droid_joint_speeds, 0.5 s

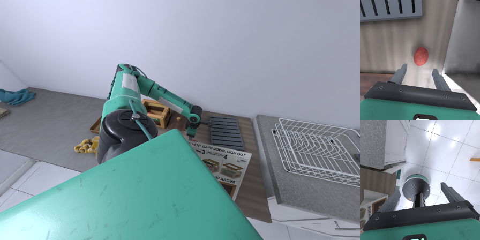R joints 76 73 -79 129 86 -91 76, 430 -331 292, 0 0 -100, -34 -94 0, 110. L joints 60 78 -94 120 66 -65 -4, 397 402 96, 0 0 -100, -80 -61 0, 68. Torso joints 823. Base. Head 58 48. Camera 96 67 752, 35 57 -75, 85 -53 0

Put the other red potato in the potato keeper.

[0.01, 0.00, 0.01, 0.00, 0.02, -0.02, 0.00, 0.00, 0.07, -0.12, -0.17, -0.07, -0.06, 0.08, 0.09, 0.38, -0.008, 0.000, 0.000, 0.000, 0.00, 0.00]
